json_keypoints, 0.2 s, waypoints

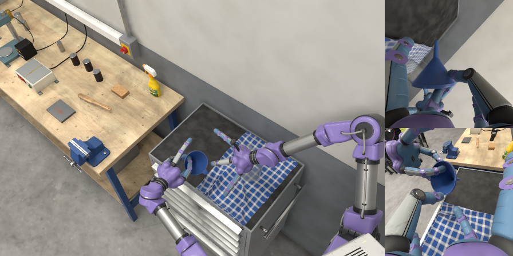R 663 -287 211, 78 32 -54, -17 -71 -68, 39, tips 0 -29 179, 146 0 157, 0 30 179, -144 0 159. L 792 -221 223, 6 -97 -25, 100 5 7, 0, tips 0 9 177, 115 0 177, 0 -8 178, -116 0 176. Camera 166 390 1640, 40 -43 -81, -80 -60 -7
{"right": {"points": [569.0, -326.0, 275.9, 667.7, -266.1, 231.7, 657.4, -308.5, 191.3], "thumb": [0.0, -29.5, 178.6], "index": [146.0, 0.1, 157.4], "middle": [-0.1, 29.6, 178.7], "ring": [-144.3, -0.3, 159.2]}, "left": {"points": [784.3, -105.6, 253.1, 802.0, -221.0, 223.5, 782.1, -221.9, 222.1], "thumb": [0.0, 8.5, 177.4], "index": [115.4, 0.1, 177.0], "middle": [0.2, -8.0, 177.7], "ring": [-116.1, 0.0, 176.5]}}

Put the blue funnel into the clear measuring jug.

{"right": {"points": [576.6, -334.2, 266.6, 678.4, -277.1, 225.7, 672.2, -323.6, 188.8], "thumb": [0.0, -30.2, 178.6], "index": [146.0, 0.2, 157.5], "middle": [0.0, 30.4, 178.2], "ring": [-146.6, -0.3, 157.6]}, "left": {"points": [784.6, -118.6, 247.8, 805.9, -233.6, 219.2, 785.8, -235.1, 217.4], "thumb": [0.0, -3.2, 170.3], "index": [115.2, 0.1, 177.1], "middle": [0.1, 12.8, 163.0], "ring": [-115.7, 0.0, 176.6]}}
